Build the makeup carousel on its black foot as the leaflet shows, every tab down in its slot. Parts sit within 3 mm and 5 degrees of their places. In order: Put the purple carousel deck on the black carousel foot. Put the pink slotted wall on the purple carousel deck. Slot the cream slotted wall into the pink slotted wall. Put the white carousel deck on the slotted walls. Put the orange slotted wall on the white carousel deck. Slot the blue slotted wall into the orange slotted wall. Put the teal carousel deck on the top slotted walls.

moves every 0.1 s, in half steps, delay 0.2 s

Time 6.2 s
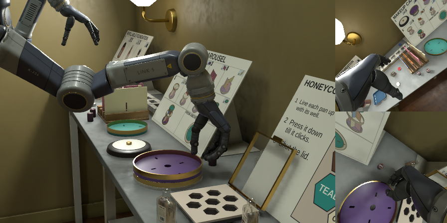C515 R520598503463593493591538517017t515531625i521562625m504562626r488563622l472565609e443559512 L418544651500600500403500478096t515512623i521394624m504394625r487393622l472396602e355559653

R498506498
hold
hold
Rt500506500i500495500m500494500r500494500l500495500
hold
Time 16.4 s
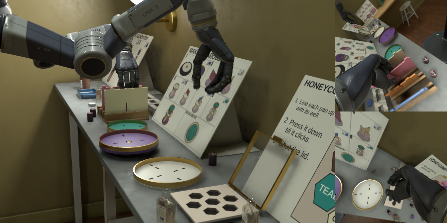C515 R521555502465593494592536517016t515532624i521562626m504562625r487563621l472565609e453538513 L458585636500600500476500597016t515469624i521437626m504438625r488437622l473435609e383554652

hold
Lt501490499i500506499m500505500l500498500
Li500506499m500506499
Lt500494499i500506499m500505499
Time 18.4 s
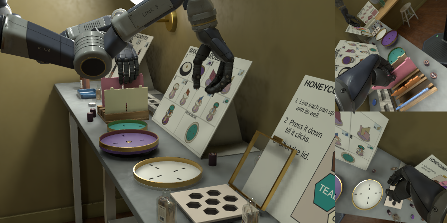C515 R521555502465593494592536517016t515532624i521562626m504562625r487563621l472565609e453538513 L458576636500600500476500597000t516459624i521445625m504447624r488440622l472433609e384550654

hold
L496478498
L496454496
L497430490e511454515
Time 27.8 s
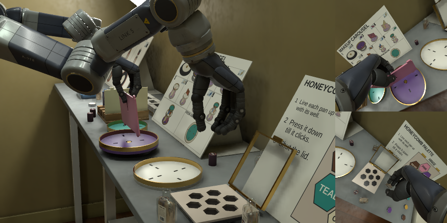C515 R519562441484599494591517537016t515532624i521562626m504562625r487563621l472565609e456541478 L471574546506600496406504467000t514461624i521447624m504448624r488440622l472433609e430532616

hold
hold
hold
L498500502500500502500
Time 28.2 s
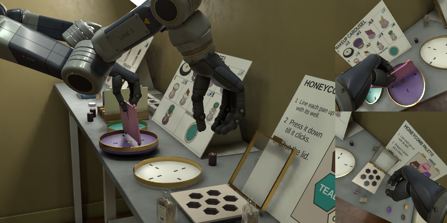C515 R519561441484599494591517537016t515532624i521562626m504562625r487563621l472565609e456541478 L471579546507600496406505466000t514461624i521447624m504448624r488440622l472433609e430535617

L498500502498500504500
L500500502497502506500
L500498502497502506500e500494504
L500498502497502506500
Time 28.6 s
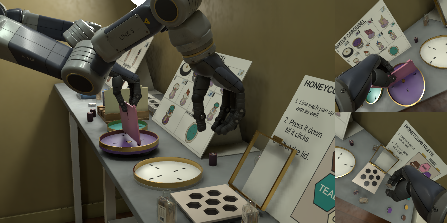C515 R519562441484599494591517537016t515532624i521562626m504562625r487563621l472565609e456541478 L471580546505600495406503466000t514461624i521447624m504448624r488440622l472433609e430535617

hold
L500500502498502504500
L498500502497502506500
L498498502497502506500
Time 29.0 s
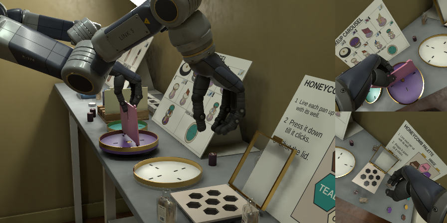C515 R519561441484599494591517537016t515532624i521562626m504562625r487563621l472565609e456540478 L472580546501600494405499468000t514461624i521447624m504448624r488440622l472433609e429534617

L500498502497502506500
L500500502
L500502502498502504500
L498506502
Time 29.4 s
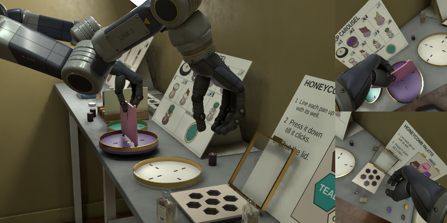C515 R519562441484599494591517537016t515532624i521562626m504562625r487563621l472565609e456541478 L472580546496600492405494469000t514461624i521447624m504448624r488440622l472433609e429535618

L498508502
L498510502
L498510502
L498506502
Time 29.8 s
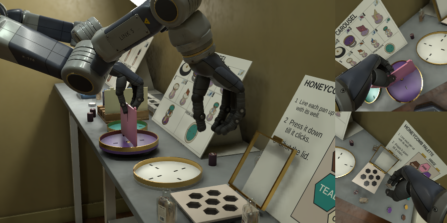C515 R519562441484599494591517537016t515532624i521562626m504562625r487563621l472565609e456541478 L472581546494599491405492470000t514461624i521447624m504448624r488440622l472433609e429536619

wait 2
Lt500497499i500502499m501500500
Lt499500500i500501500m500501500
Lt500501500i500499500m500499500r500498500l500498500
Lt500502500i500497500m499497500r500497500l500497500
Lt500503500i500496500m500496500r500495500l500495500
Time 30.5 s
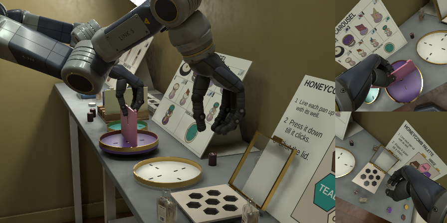C515 R519561441484599494591517537016t515532624i521562626m504562625r487563621l472565609e456540478 L472583546495599491405492470000t514462624i521446624m504447624r488440622l472433609e428537619

Lt500508500i500491501m500491501r500493500l500493500
Lt501507500m500492501r500497500l500497500
Li500495501m500494501r500501500l500501500
Lr500502500l500505500
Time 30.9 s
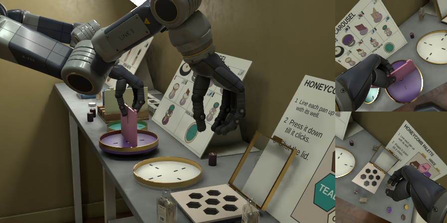C515 R519562441484599494591517537016t515532624i521562626m504562625r487563621l472565609e456541478 L472583546494599491405492470009t514466625i521442624m504443624r488435622l472428609e428537619

Li500499500m500499500l500506500
Li500499500m500499500
hold
hold
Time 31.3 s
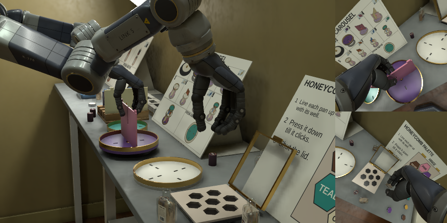C515 R519561441484599494591517537016t515532624i521562626m504562625r487563621l472565609e456540478 L472583546494599491405492470019t515471624i521437625m504437625r488435622l472431609e428537619

hold
L498478502
L498456502e508472497
L498448504500502500500
L497452512500506500500
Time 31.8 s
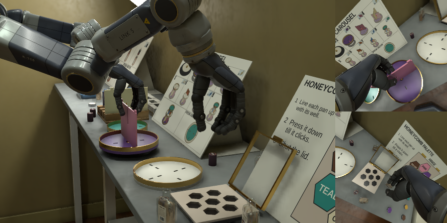C515 R519562441484599494591517537016t515532624i521562626m504562625r487563621l472565609e456541478 L472581546494599491405492470020t515471624i521436625m504436625r488435622l472433609e428536619

L495464538500518500500
L493476564500530498500
L493482588500542496500e438502597
L492482600500554496500e417502607
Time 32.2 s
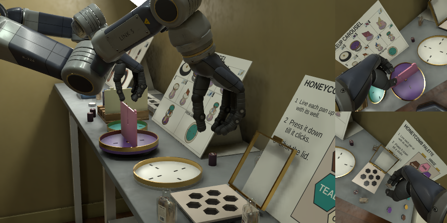C515 R519562441484599494591517537016t515532624i521562626m504562625r487563621l472565609e456541478 L472571549494599492403492476020t515471624i521436625m504436625r488435622l472433609e428531623

L493480600500558496500e407506598
L494480594500560496500
L494482592500562496500
L496486592500562496500
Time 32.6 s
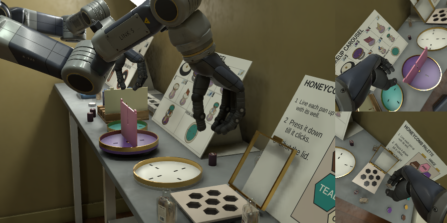C515 R519561441484599494591517537016t515532624i521562626m504562625r487563621l472565609e456540478 L471568569494600494401495513020t515471624i521436625m504436625r488435622l472433609e411532645

L498496592501560494500
L498504594503560494500
L492510596502562496500
L488512597500562496500e479510506
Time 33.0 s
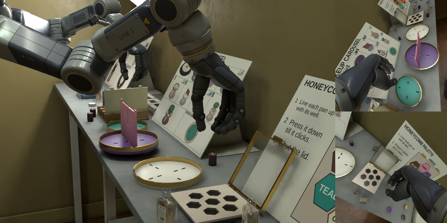C515 R519561441484599494591517537016t515532624i521562626m504562625r487563621l472565609e456540478 L470565590496600497417498556020t515471624i521436625m504436625r488435622l472433609e394536655

L486516599500560496500e490504503
L488520597503556494500e502500500
L489522583502546496500e510498497
L492520566502534498500e512492497
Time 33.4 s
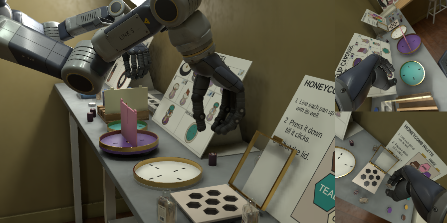C515 R519561441484599494591517537016t515532624i521562626m504562625r487563621l472565609e456540478 L468568611498600499450500586020t515471625i521436625m504436625r488435622l472433609e389539657

L495522540502522498500
L496526518
L498518504502504500500
hold
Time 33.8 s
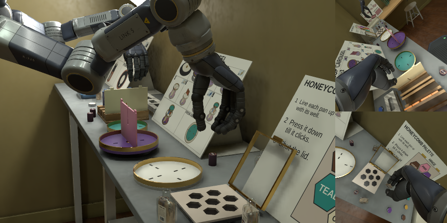C515 R519561442484599494591517537016t515532624i521562626m504562625r487563621l472565609e456541478 L467573626500600499474501597020t515471625i521436625m504436625r488435622l472433609e390539656

hold
hold
L500512500
L500526500
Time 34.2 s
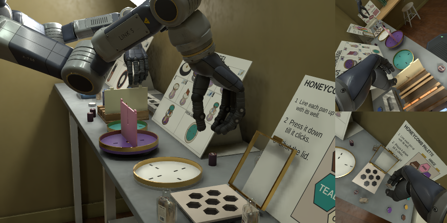C515 R519561441484599494591517537016t515532624i521562626m504562625r487563621l472565609e456541478 L467575626500600500476500597020t515471625i521436625m504436625r488435622l472433609e390540656

L500532500
L498530500
L498528498
L498526498
